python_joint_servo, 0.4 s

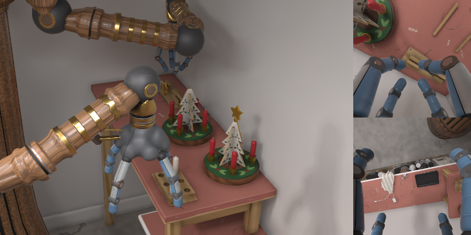R joints 23 73 -66 98 75 -116 -22, 677 -40 343, 0 0 -100, 0 100 0, 195, tips 0 -110 179, 109 0 179, 0 109 179, -109 0 179. L joints 30 81 93 106 -80 -89 -91, 174 818 204, 0 1 -100, -70 -71 0, 44, tips 0 32 179, 31 0 179, 0 -32 179, -32 0 179. Torso joints 459. Base. Camera 1312 -848 1147, -48 72 -51, 82 57 3
right.servo_j([0.407, 1.267, -1.146, 1.718, 1.301, -2.016, -0.388])
right.gripper.move(0.195)
right.move_thumb(0.000, -0.110, 0.179)
right.move_index(0.109, 0.000, 0.179)
right.move_middle(0.000, 0.109, 0.179)
right.move_ring(-0.109, 0.000, 0.179)
left.servo_j([0.529, 1.407, 1.632, 1.846, -1.389, -1.553, -1.585])
left.gripper.move(0.044)
left.move_thumb(0.000, 0.032, 0.179)
left.move_index(0.031, 0.000, 0.179)
left.move_middle(0.000, -0.032, 0.179)
left.move_ring(-0.032, 0.000, 0.179)
torso.move(0.459)
base.move(0.000, 0.000, 0.000)

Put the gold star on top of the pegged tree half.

right.servo_j([0.407, 1.268, -1.146, 1.717, 1.301, -2.017, -0.389])
left.servo_j([0.673, 1.358, 1.618, 1.728, -1.342, -1.557, -1.901])
left.move_index(0.032, 0.000, 0.179)
